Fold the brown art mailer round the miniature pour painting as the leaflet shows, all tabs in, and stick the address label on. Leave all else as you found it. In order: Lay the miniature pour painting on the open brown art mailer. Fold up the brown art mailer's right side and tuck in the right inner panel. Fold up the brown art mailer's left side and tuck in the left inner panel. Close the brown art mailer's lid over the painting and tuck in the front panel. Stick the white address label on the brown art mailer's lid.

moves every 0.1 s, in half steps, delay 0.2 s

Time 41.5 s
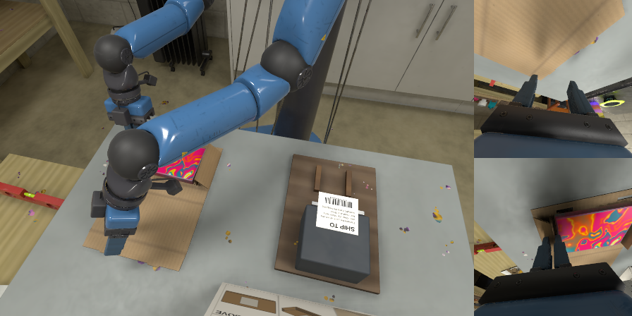C554 R435645363500596474597494477011e470591450 L433637299455587481524491403060e519586362

L471536461491540503500
L486532478493524503500
L495528494497508501500
L497526501
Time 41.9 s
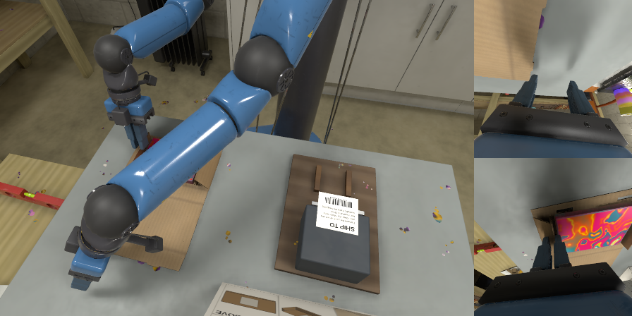C554 R435645363500596474597494477011e470591450 L424644286448585491490483402060e508575347

L497520498
hold
L499508497
hold
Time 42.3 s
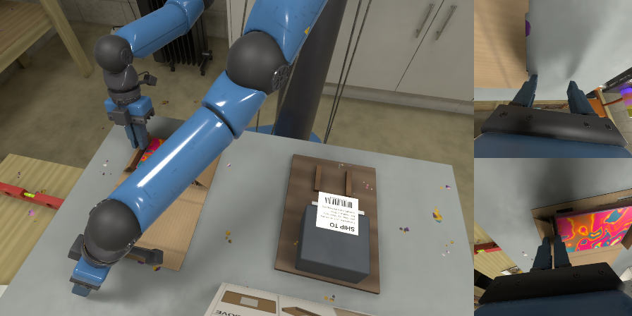C554 R435645363500596474597494477011e470591450 L423648286447585491486481403059e506572344

hold
L499506504
L501508513500502500500
L500508517
L501508516
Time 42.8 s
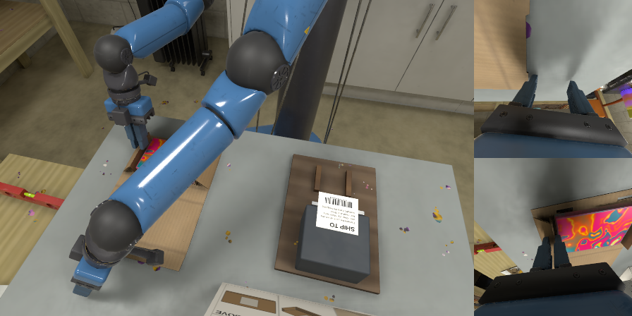C554 R435645363500596474597494477011e470591450 L423649286447585491487481403059e506572344

L500508510
hold
L500504507
L499500509
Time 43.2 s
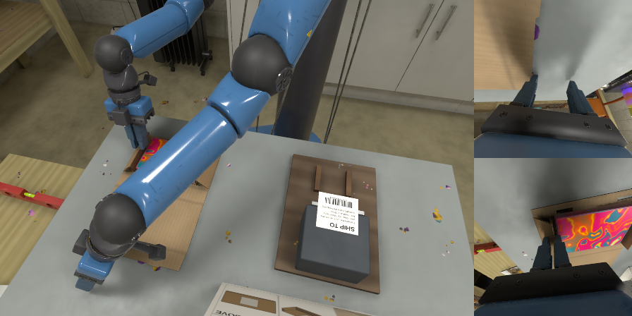C554 R435645363500596474597494477011e470591450 L424649288447584491486480403058e508575347

L497492508
L499482509
L500454517507502497500
L502426528512504496500
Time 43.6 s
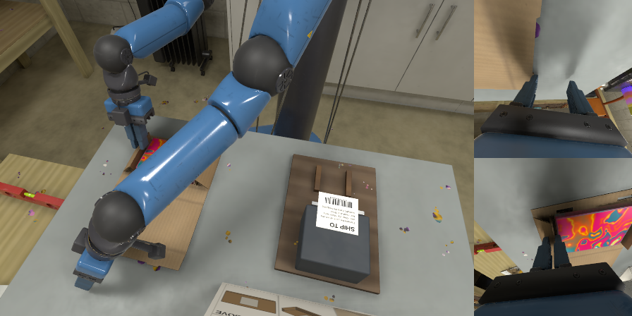C554 R435645363500597474597494477011e470592450 L424647288447584490486480403058e509576348

L505418549515506496500
L510426567514506497500
L517434582514506497500
L522446595515508496500
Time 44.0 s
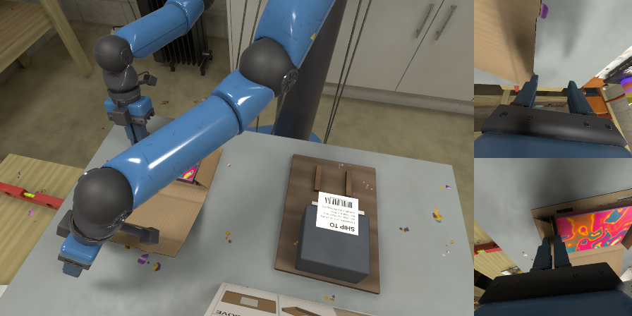C554 R435645363500597474597494477011e470591450 L424632292448585495484484403057e511579351

L524466603515508496500
L521484607513506495500
L522502610513506495500
L522520605513506495500
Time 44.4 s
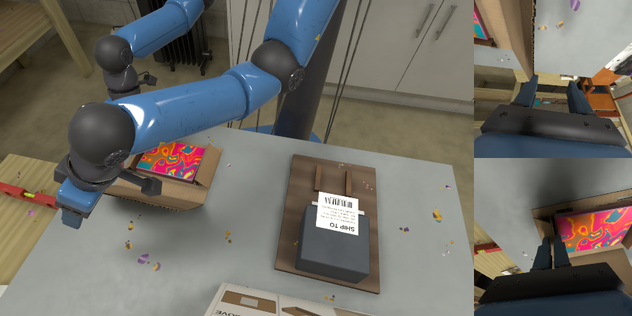C554 R435645363500597474597494477011e470591449 L429615309448586502480490403057e516584359

L517540589509506497500
L508548566
L495570525503502499500
L482586488
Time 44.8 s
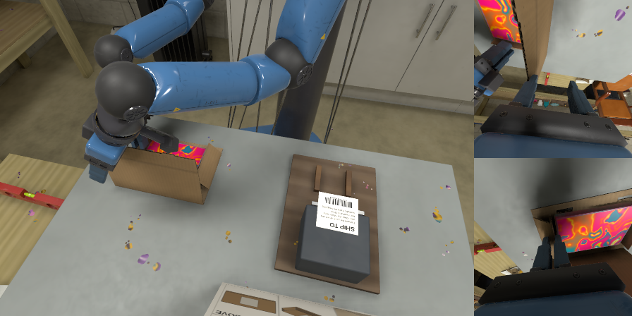C554 R435645363500596474597494477011e470592450 L434617331451587511476499403059e523590369

L476588471
L477584470
L479574471
L479564474
